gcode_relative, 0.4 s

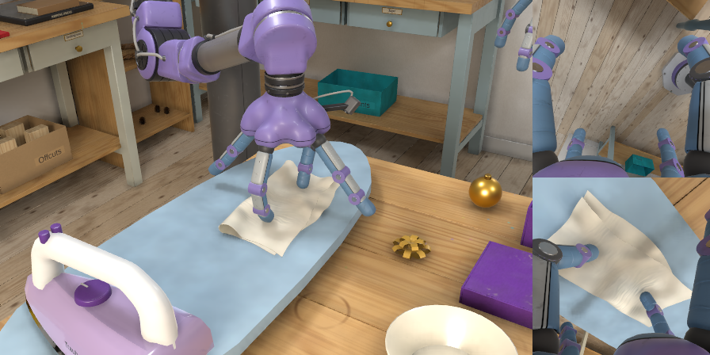R 630 -369 68, 0 -1 -100, 32 -95 1, 97, tips 0 -57 178, 142 0 161, 0 60 179, -142 0 161. L 736 258 194, 0 0 -100, 0 -100 0, 195, tips 0 110 179, 110 0 179, 0 -110 179, -110 0 179. Camera 1244 -911 551, -68 55 -48, 65 76 -4

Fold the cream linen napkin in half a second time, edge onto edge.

T1 G91 G1 X-15.8 Y14.7 Z-0.4 A0.4 B-0.5 C16.1 S87.2
T1 M100 (thumb) 0.0 1.0 -0.6
T1 M100 (index) -5.3 0.0 5.4
T1 M100 (middle) -0.4 -0.6 0.7
T1 M100 (ring) 4.8 0.0 4.0
T2 G91 G1 X0.0 Y-0.1 Z0.0
